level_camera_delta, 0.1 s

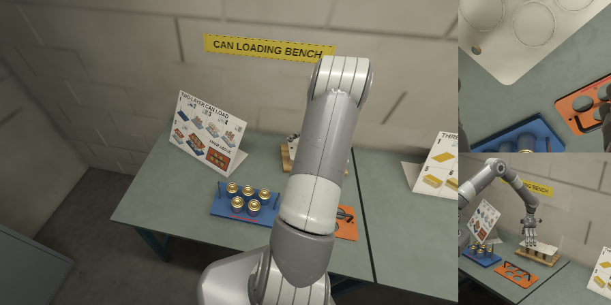R 360 759 651, 0 100 0, 67 0 -75, 152, tips 0 -98 172, 30 97 175, 0 97 174, -30 96 175. Base. Camera 927, 0 76 65, 100 0 0

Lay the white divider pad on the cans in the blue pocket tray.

R513499511501518499500t500499500i500500500m500500500r500501500 B500500500
